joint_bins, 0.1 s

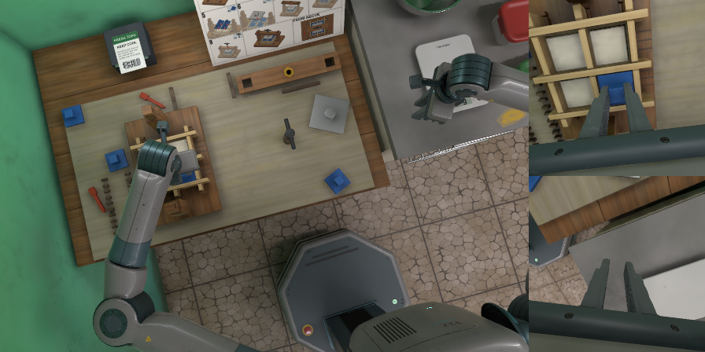R joints 86 44 -76 105 -90 101 3, 593 -241 165, 0 0 -100, 84 -53 0, 24. L joints 80 56 -77 92 84 -95 31, 633 413 101, 0 0 -100, -6 -100 0, 23. Torso joints 722. Base. Camera 452 236 1199, 9 -3 -100, -30 -95 0

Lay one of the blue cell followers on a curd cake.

128 128 128 128 128 128 128 48 128 128 128 128 128 128 128 74 128 128 128 128
